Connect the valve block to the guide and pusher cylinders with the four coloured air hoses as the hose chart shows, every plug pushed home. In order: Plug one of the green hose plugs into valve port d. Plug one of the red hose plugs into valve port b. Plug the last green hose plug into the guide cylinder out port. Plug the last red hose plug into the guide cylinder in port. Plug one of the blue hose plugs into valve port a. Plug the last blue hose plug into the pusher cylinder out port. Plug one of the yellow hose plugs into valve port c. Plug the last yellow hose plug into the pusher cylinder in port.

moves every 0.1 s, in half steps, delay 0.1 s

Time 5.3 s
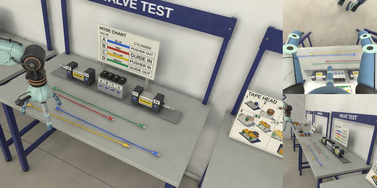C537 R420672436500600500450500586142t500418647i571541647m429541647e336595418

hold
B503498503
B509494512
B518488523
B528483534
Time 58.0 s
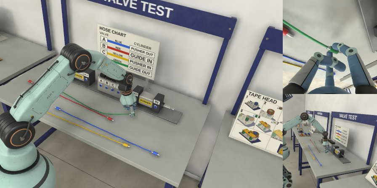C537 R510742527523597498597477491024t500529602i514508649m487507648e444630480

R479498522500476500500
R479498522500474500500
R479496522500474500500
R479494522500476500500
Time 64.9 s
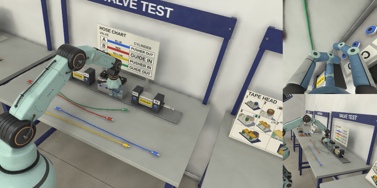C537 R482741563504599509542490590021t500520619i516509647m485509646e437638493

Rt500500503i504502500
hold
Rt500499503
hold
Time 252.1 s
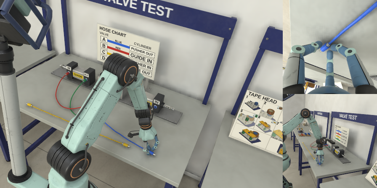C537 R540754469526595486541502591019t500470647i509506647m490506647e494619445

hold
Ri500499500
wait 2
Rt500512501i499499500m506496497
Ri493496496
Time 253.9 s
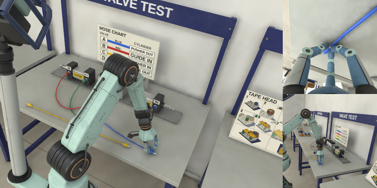C537 R540754468526595486541502591007t500485649i506507646m493508646e494619445

hold
hold
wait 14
R502494501
R500482503
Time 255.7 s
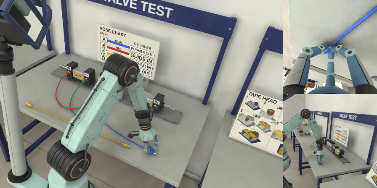C537 R539754468526595486541502591007t500485649i506507646m493508646e494619445

R499468504
R500460510502498501500
R502460521502488501500
R504466531500478500500
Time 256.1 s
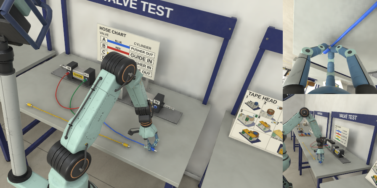C537 R540747470526596487539502592007t500485649i506507646m493508646e490614442

R503478532500474500500
R503484532499474502500
R503488530499472502500
R503490530502472501500
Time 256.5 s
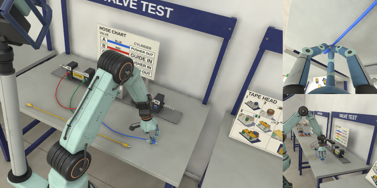C537 R540742478528596492520502598007t500485649i506507646m493508646e489613441

R501490531502472501500
R500492533500472500500
R498494536500472500500
R495496536502474501500
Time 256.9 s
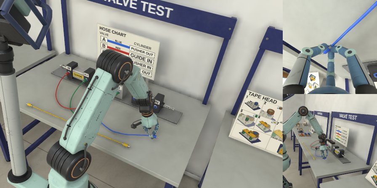C537 R540740484528596498501502600007t500485649i506507646m493508646e488613442

R491494541502472501500
R488494546500472500500
R484496548501472498500
R483496550501472498500
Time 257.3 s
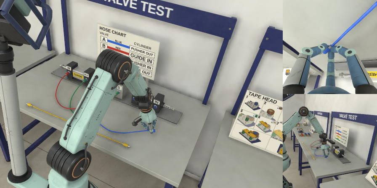C537 R538739494528596504478502598007t500485649i506507646m493508646e487614444

R480496550500472500500
R479498552500474500500
R480500550502474501500
R478498549502474501500
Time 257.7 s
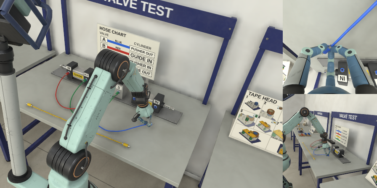C537 R534738504527596509461502592007t500485649i506507646m493508646e485616447

R478498546500472500500
R475500546500472500500
R472500547500472500500
R472500547500472500500
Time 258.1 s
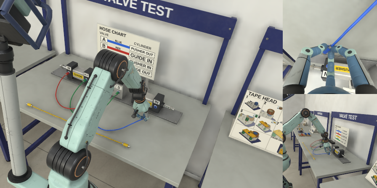C537 R528738516524596515440502580007t500485649i506507646m493508646e484618451

R469500547502472501500
R468500546502472501500
R465500546500472500500
R463502545500474500500
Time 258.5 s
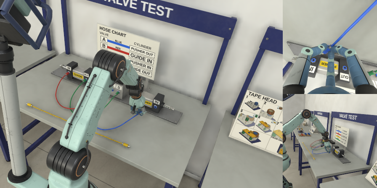C537 R521738526520596520425502566007t500485649i506507646m493508646e482621455

R465504546502474501500
R468504546502474501500
R469502547500472500500
R471504545500472500500
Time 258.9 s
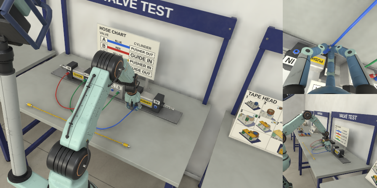C537 R514739535516596523414502551007t500485649i506507646m493508646e480623458

R477506540502476501500
R483508535502482501500
R487506528501486498500
R490504520501490498500
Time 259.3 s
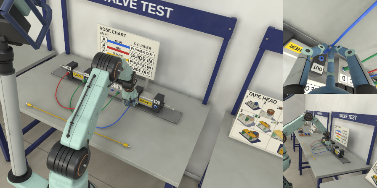C537 R508740545511596526406502534007t500485649i506507646m493508646e479628463

R494502511502494501500
hold
hold
hold
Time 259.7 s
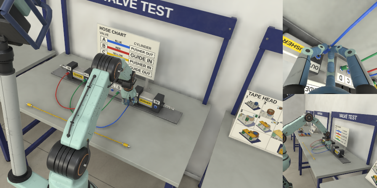C537 R507741547510596527405502530007t500485649i506507646m493508646e479629464

R502500501
R502500504
R504500508
R504500511
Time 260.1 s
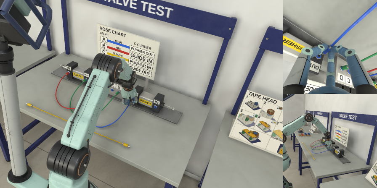C537 R508741548510596527405501530007t500485649i506507646m493508646e479630464

R506502512
R508500513
R507500510
R506500509
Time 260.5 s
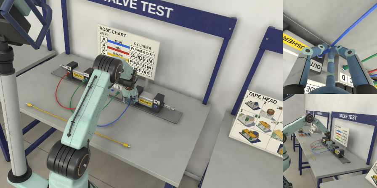C537 R509741551510596527405501530007t500485649i506507646m493508646e480632466

R504500508
R504500505
hold
hold
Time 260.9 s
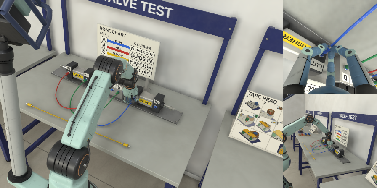C537 R510741552510596527405501530007t500485649i506507646m493508646e480633466

R500500500498500499500
hold
hold
hold
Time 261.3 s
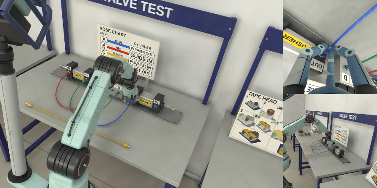C537 R510741552510596526405502530007t500485649i506507646m493508646e480633467

R500500503
R501500506
R502500507
R502500507
R502502507
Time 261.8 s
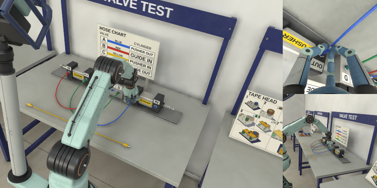C537 R510741553510596526405502530007t500484649i506507646m493508646e480634467

R502502507
hold
hold
hold
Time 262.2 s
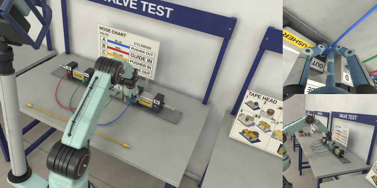C537 R511741554511596526405502530007t500484649i506507646m493508646e481635468

R502500504
hold
R504500508
R504500511
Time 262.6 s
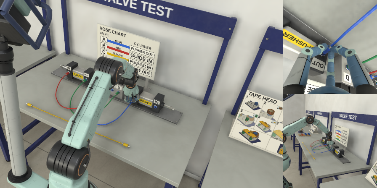C537 R511741554510596526405502530007t500485649i506507646m493508646e481635468

R505502514
R506502515
R507500518
R508500519
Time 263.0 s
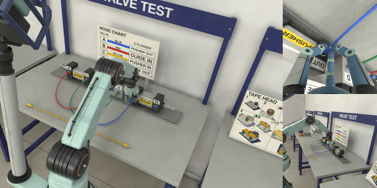C537 R512741556510596525405502531007t500484649i506507646m494508646e481637469

R506502515
R506502515
hold
hold
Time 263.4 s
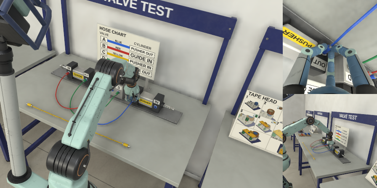C537 R512741556510596525405502531007t500484649i507507646m494508646e481638469

R505502514
R503500510
R501500506
R500502503
R498502499
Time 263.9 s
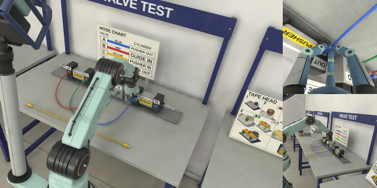C537 R512741556510596526405502531007t500484649i506507646m494508646e481637469

R498502496
R496502495
hold
hold
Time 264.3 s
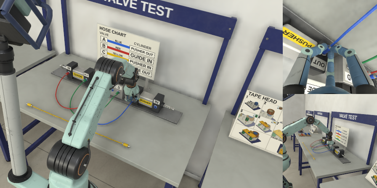C537 R511741556511596526405502530007t500484649i505507646m493507647e481636468

Rt500490500i502501500m496498500
Rt500491497i504502500m493497499
R499502494t500491497i505503500m491496499
Rt500490497i505503500m492496499
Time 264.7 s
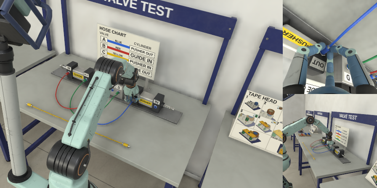C537 R511741555511596526405502530014t500477647i507507645m489506646e481636468

Rt500488500i500501500m495497500
Rt500492502i498499500m501496501
Rm508496500
Ri498499500m509498500
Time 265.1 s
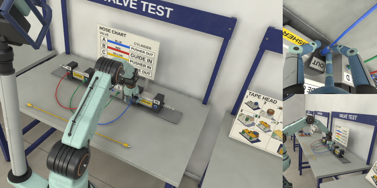C537 R511741555510596526405502530026t500465647i508508645m485506648e481636468

Rm510500500
Rm513499497
Rm512498495
Rm507496494
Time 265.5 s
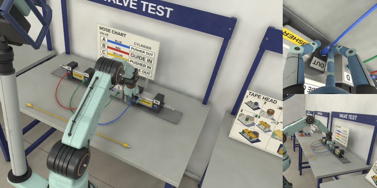C537 R511741555510596526405502530021t500465648i507508645m494508648e481636468

R500500500m499495497
R497496498m493494498
R494494498m490492499
R494490495m488493499
